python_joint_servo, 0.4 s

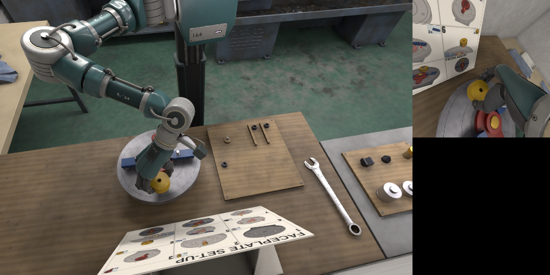R joints 97 51 -110 109 59 -95 126, 532 -259 116, 1 2 -100, 41 -91 -2, 47, tips 14 15 124, 24 77 125, 6 77 125, -10 43 56, -22 42 51. Torso joints 748. Base. Camera 840 -230 734, -55 19 -82, 30 95 2
arm.servo_j([1.697, 0.894, -1.923, 1.905, 1.034, -1.662, 2.203])
arm.gripper.move(0.047)
arm.move_thumb(0.014, 0.015, 0.124)
arm.move_index(0.024, 0.077, 0.125)
arm.move_middle(0.006, 0.077, 0.125)
arm.move_ring(-0.010, 0.043, 0.056)
arm.move_little(-0.022, 0.042, 0.051)
torso.move(0.748)
base.move(0.000, 0.000, 0.000)

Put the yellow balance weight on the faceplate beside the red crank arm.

arm.servo_j([1.686, 0.893, -1.925, 1.905, 1.025, -1.657, 2.210])
arm.gripper.move(0.033)
arm.move_thumb(0.017, 0.044, 0.117)
arm.move_index(0.022, 0.061, 0.122)
arm.move_middle(0.006, 0.062, 0.121)
